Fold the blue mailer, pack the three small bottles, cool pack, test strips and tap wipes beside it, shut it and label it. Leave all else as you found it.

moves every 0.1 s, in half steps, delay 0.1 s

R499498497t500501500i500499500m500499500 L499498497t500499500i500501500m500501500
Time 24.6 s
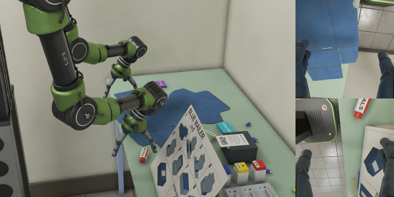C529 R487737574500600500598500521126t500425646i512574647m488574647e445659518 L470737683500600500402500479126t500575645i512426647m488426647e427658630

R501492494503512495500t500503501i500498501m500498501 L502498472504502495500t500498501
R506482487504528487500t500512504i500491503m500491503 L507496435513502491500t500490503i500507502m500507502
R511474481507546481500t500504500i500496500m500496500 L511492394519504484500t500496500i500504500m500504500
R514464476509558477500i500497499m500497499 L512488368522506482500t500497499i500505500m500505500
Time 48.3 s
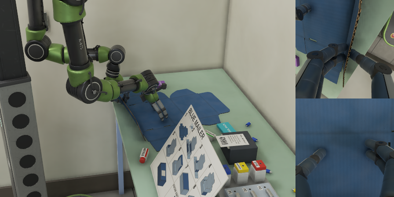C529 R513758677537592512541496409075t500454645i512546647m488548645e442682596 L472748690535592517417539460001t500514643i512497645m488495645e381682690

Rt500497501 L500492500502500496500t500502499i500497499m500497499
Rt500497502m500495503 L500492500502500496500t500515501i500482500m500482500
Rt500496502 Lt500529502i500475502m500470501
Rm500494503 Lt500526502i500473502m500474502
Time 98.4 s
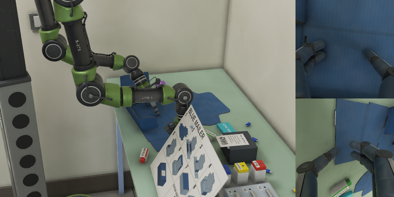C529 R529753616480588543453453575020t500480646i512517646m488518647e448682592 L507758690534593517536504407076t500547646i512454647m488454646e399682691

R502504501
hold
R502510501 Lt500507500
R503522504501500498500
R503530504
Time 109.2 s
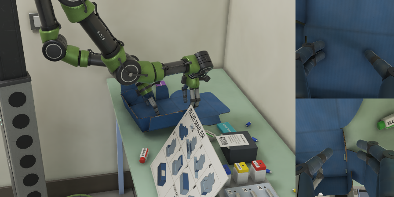C529 R545737661494600497536500407045t500468645i512531646m488531647e478671610 L507758690533593518537505407076t500547645i512454647m488454646e399682691

R436492480505480489500 Lt500505501
R394484467510470483500t500493500i500507500m500507500
R365476458513464477500t500495500i500505500
R354472452514460476500t500493500i500507500m500507500
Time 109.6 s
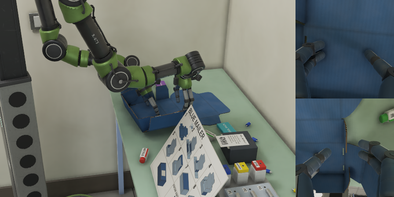C529 R532735657503600502548500412056t500463645i512536646m488536647e462678603 L507758690533593518537504407076t500547645i512454647m488454646e399682691

R351474451513460473500t500495500i500505500m500505500
R356480453512460475500t500493500i500507500m500507500
R362488454511460477500i500506500
R378502459510462480500t500493500i500507500m500507500
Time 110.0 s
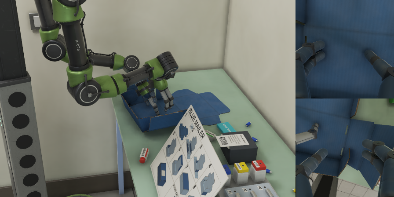C529 R508731650516598511566498425070t500456645i512543647m488543647e436682590 L507758690534592518537504407076t500547646i512454647m488454646e399682691

R394516462509464482500t500494500i500506500m500506500 Lm500504502
R420540468509468486500t500496500
R448568475508472493500
R472586484508476497500
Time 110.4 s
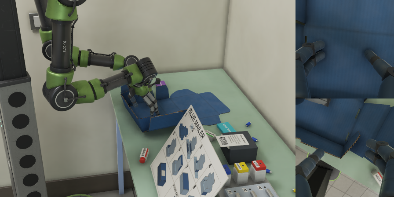C529 R494734645522596519577495436080t500451646i512548647m488548647e423681582 L507758690534592518537504407076t500547646i512454647m488454647e399682691

R489588490506480501500
R500570500505478498500t500501500i500499500m500499500
R506542514502468492500t500509500i500493500m500494500
R509518527500456487500t500503500i500497500m500497500
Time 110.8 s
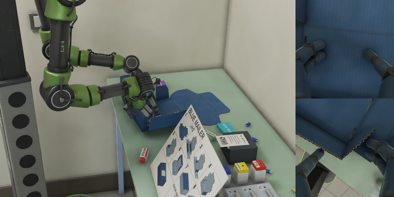C529 R492748644521594526586495449077t500453646i512547647m488547647e421681582 L507758690534592518537504407076t500547646i512454647m488454647e399682691

R506502534498446486500t500505500i500495500m500490500
R501498534495440487500t500510500i500489500m500488500 Lt500505500
R497498534494434486500t500512500i500488500m500488500
R492500530491432487500t500512500i500488500m500488500
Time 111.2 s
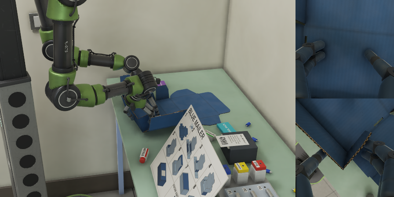C529 R492748649520593530597487478056t500463646i512537647m488535647e426682584 L507758690534592518537505407076t500547645i512454647m488454647e399682691

R488500525491434487500t500512500i500504500m500488500
R484502519491438487500t500512500m500488500
R485502513493446488500t500512500m500487500
R487502509493456488500t500499500m500487500
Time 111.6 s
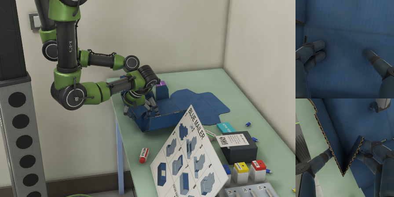C529 R490747652516593532597478514037t500477646i512540647m488522647e430682585 L507758690534592518537505407076t500547645i512454647m488454647e399682691

R491502505495468491500t500506497i500492499m500495498
Rt500511495i500487498m500494496
R501500503498494499500t500515495i500485498m500495496
R506500501501510503500i500489499m500491497
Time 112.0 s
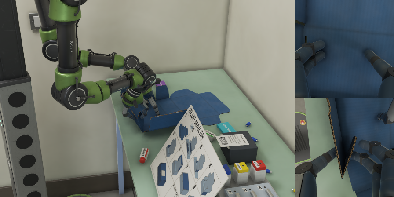C529 R488748653516593533593475527021t500485643i512530645m488516645e430682585 L507758690534592518537505407076t500547645i512454647m488454647e399682691

R514500498505530509500t500503500i500496500m500494499 Lm500504501
R522500491507550512500t500499501i500501501m500498500
R527502482509566513500t500497500i500504500m500503500
R525504472509574513500t500499500i500503500m500502500 Lt500504501
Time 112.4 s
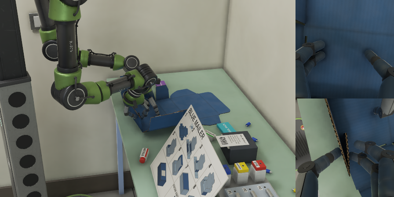C529 R490747652518593532598479505018t500485643i512527645m488514645e429682585 L507758690534592518537504407076t500548645i512454647m488454646e399682691

R518504467508578515500t500499500i500503500m500503500 Lm500504502
R512502466504574515500t500501499m500500499
R506500469501568516500t500500499i500503500m500501500
R505482480498558513500t500486501i500511501m500514501
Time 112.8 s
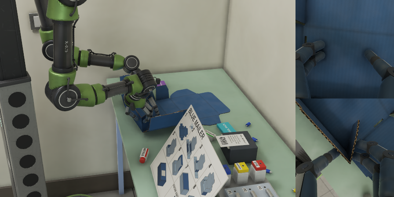C529 R492748646522594526593488465023t500483643i512530645m488517645e423681583 L507758690534592517536504407076t500547646i512454647m488454646e399682691

R506450492496546509500t500472501i500520501m500525501
R525430508495540506500t500486502i500509501m500512501
R552428521494540508500t500488501i500511500m500512500
R588442533494544513500t500496501i500505500
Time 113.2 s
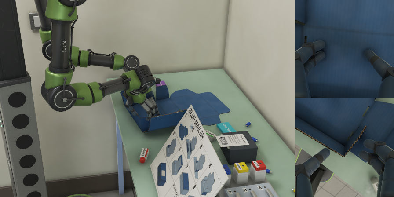C529 R495739646524596518581491443060t500463645i512544647m488535646e423681582 L507758690534592517536504407076t500547646i512454647m488454646e399682691

R622458541491548518500i500502500 Lt500504500
R644474547491550523500t500502500i500494500m500499500
R658488549490550526500i500498500
R658500549491550529500t500510499i500494500m500492500
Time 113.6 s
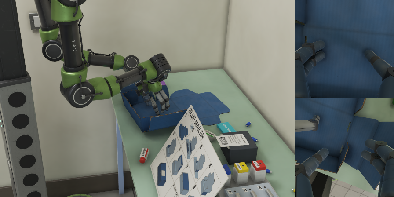C529 R515733652516598508564496423063t500461645i512544647m488538646e443682594 L507758690534592518537504407076t500547645i512454647m488454646e399682691

R656510548491548529500t500504500i500494500m500495501 Lm500505502
R641520543492544527500t500505500i500488500m500495500
R623532539492538525500t500501500i500496500m500499500
R590544530492530521500t500510498i500495499m500493499
